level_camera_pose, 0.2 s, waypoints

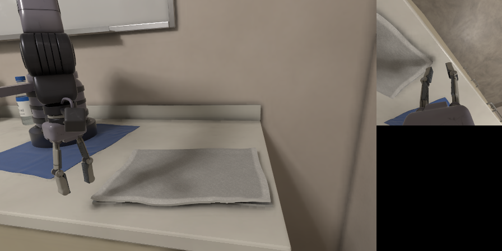R -198 189 348, 0 100 0, -59 0 -81, 32. Camera 252, -1 29 96, 100 5 0
R451547337500600500441500419032

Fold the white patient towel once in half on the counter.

R451537337500600500441500419060
